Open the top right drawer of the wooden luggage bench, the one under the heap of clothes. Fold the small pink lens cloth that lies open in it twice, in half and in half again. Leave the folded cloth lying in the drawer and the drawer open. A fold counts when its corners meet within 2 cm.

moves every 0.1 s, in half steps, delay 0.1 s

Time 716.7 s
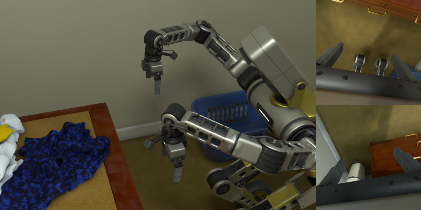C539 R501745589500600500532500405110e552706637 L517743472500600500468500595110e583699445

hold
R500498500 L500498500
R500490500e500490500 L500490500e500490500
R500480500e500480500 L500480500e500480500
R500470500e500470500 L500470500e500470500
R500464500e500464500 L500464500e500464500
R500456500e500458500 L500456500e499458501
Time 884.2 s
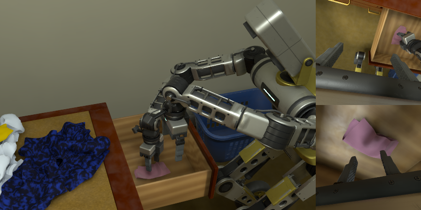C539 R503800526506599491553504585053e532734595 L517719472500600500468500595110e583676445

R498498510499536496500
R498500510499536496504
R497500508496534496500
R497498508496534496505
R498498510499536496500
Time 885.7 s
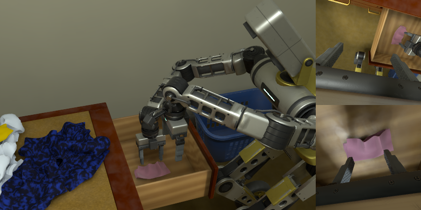C539 R502799531505599484595500532069e533735602 L517719472500600500468500595110e583676445

R495512491517506503500
R492518489524508508497
R489520488528508509500
R490520487527508508500
R493526484520502506500
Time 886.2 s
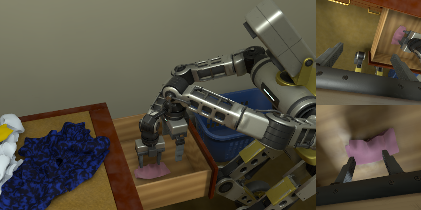C539 R500803528499600503597500526062e532735588 L517719472500600500468500595110e583676445

R496530484508494503500
R497530486503490500500
R497524486501490501503
R497518486499490501500
R499512490499492501500
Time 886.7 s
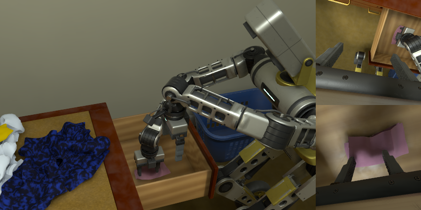C539 R499810524497599510595500531062e533737581 L517719472500600500468500595110e583676445

R500506494500496500500
hold
hold
hold
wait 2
R499502501
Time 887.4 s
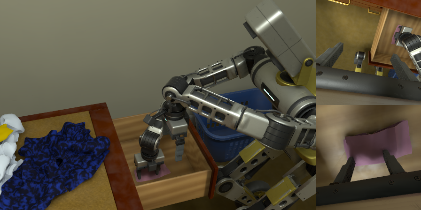C539 R499812523497599510594500534065e534738579 L517719472500600500468500595110e583676445

R499504501
R500506500
R501502499
R501496499
R501488501500500500490
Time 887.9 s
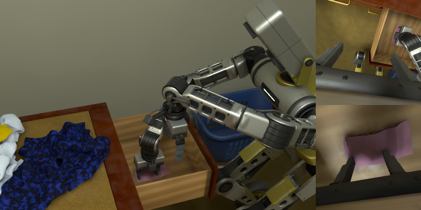C539 R499812523496599510594500534065e534738579 L517719472500600500468500595110e583676445

R510476513496496498490
R516470523494494497489
R516490523493494496500
R512514516493494496500
R507524510
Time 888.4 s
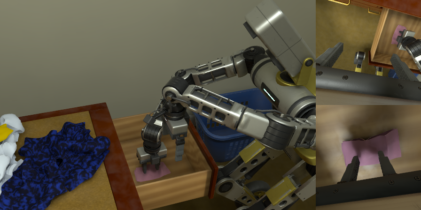C539 R502809527499600504592500539044e533738589 L517719472500600500468500595110e583676445

R501522504497500500500
R500514500
hold
R500500500
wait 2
R500504500
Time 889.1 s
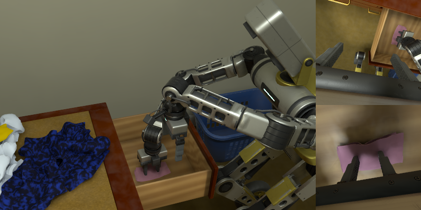C539 R502812528499600503592500539044e533739589 L517719472500600500468500595110e583676445

R500506500
R501506499
R501506501500500500496
R501506499
R501506499500500500492
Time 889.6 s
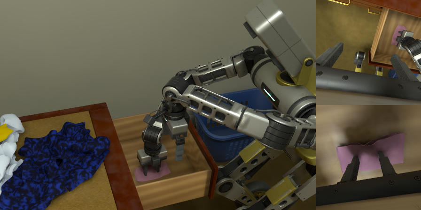C539 R502813528498600503592500539042e533739589 L517719472500600500468500595110e583676445

hold
R501508501500500500495
hold
R500508500501500499494
hold
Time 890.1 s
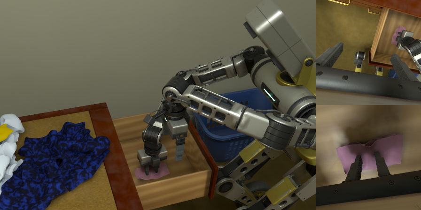C539 R502813528498600503592500539025e533739589 L517719472500600500468500595110e583676445

R501508501500500500500
hold
hold
R501502501
R501496501500500500522
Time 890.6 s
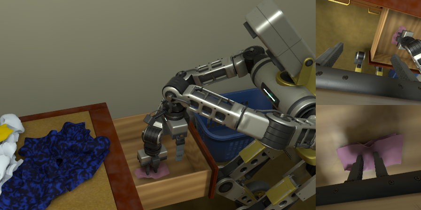C539 R502813528499600503592500539024e533739589 L517719472500600500468500595110e583676445

R501480499503504500500
R502466496507506502524
R504482490508506503500
R506508489508504503500
R504520490
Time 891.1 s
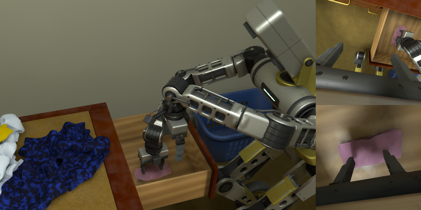C539 R503809527497600508594500535066e533737587 L517719472500600500468500595110e583676445

R503520492
R502514496501498501500
hold
R500500500
hold
hold
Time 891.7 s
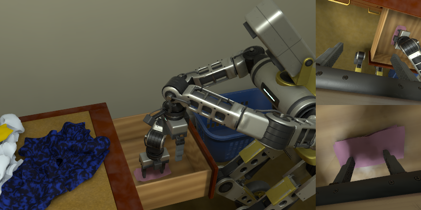C539 R504812525496599510593500536066e534739584 L517719472500600500468500595110e583676445

R500502500499500499500
R500506500497502500500
R500508500
R500508500500500500495
hold
hold
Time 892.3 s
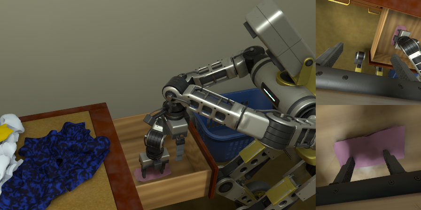C539 R503813525497600509594500535061e534739584 L517719472500600500468500595110e583676445

hold
R500508500500500500494
hold
R501508501500500500495
hold
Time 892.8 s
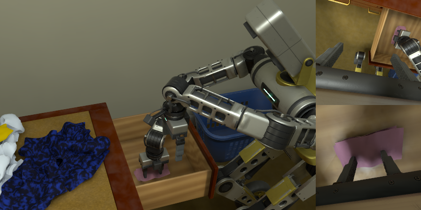C539 R503813525497600509594500535051e534739584 L517719472500600500468500595110e583676445

R501506501500500500495
hold
R500508503501500499495
hold
R501508501
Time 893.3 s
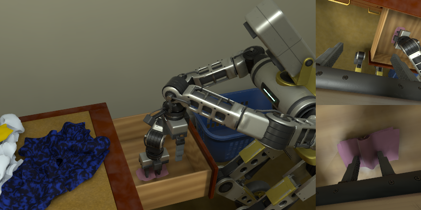C539 R503813525497600509594500535041e534739584 L517719472500600500468500595110e583676445

hold
hold
R501508501500500500494
hold
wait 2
R501508501501500499496
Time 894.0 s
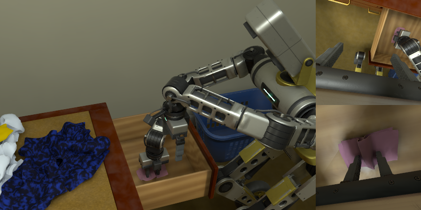C539 R503813525497600509594500535035e534739584 L517719472500600500468500595110e583676445

hold
hold
hold
R501504501500500500500
R501494501499500499500
R501488504496500498500
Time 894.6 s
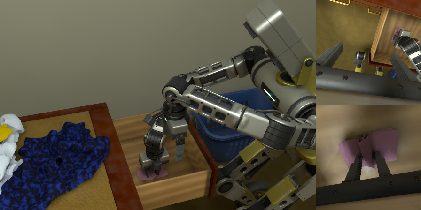C539 R503812525497600509594500535031e534739584 L517719472500600500468500595110e583676445

R497488508496500498500
R496494510496500498500
R495500513496500498500
R497506511496500498500
R498508507496500498500
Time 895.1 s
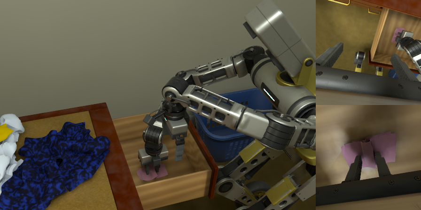C539 R503811528498600505594500535031e533739589 L517719472500600500468500595110e583676445

R498510504
R499510501
hold
R501502499
hold
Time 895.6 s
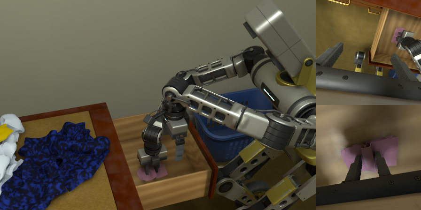C539 R502813528499600503594500535031e534740590 L517719472500600500468500595110e583676445

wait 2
R500504500499500499495
hold
R501504501500500500490
R501506501
R501506501500500500496
